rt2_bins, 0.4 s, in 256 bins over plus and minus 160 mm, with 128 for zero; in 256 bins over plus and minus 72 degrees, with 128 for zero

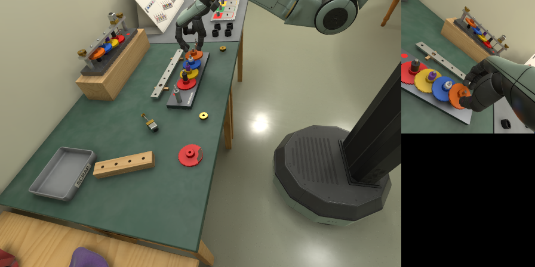R 690 -57 907, 5 -1 -100, 100 -2 5, 30, tips 20 32 149, 31 80 151, 8 81 150, -13 48 80. Base. Camera 448 663 1310, 24 -58 -78, -97 -20 -15

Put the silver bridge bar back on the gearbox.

0 140 135 147 128 128 128 183 128 127 128 128 130 128 128 130 128 128 128 128 128 128 128
